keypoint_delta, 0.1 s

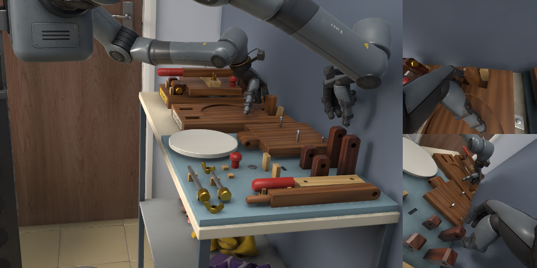R 335 305 1003, 24 97 10, -25 -4 97, 33, tips 17 22 123, 26 71 125, 6 72 125, -13 41 67. L 191 402 1341, 8 96 -28, -58 -18 -79, 71, tips 17 13 122, 29 -106 123, 6 -44 75, -13 -40 67. Base. Camera 1246, 2 34 94, 100 -6 0

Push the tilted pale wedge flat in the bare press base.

R500500500499500504501500496t500500500i500499500m500500500r500500500 L498495500503500504498498497t500500500i500500499m500500500r500500500 B500500500
